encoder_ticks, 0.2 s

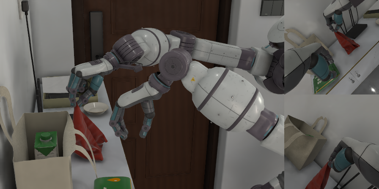R joints 138 6 -88 59 56 -49 48, 1026 197 1168, 44 15 -89, 84 30 46, 0, tips 22 49 151, 27 66 153, 9 56 79. L joints 125 53 -61 84 78 -84 14, 862 356 1131, 0 0 -100, -96 26 0, 34, tips 21 -31 153, 30 -85 155, 6 -85 154. Torso joints 313. Camera 1044 1404 1679, -18 -91 -37, -98 19 1
3618,2114,1049,2722,2689,1489,2598,0,22,49,151,27,66,153,9,56,79,3471,2648,1355,3007,2932,1098,2203,34,21,-31,153,30,-85,155,6,-85,154,313

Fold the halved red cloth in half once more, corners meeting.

3632,2116,1063,2707,2650,1497,2617,0,24,67,144,28,50,146,9,55,78,3471,2648,1355,3007,2932,1098,2203,34,21,-31,153,30,-86,155,6,-85,154,312
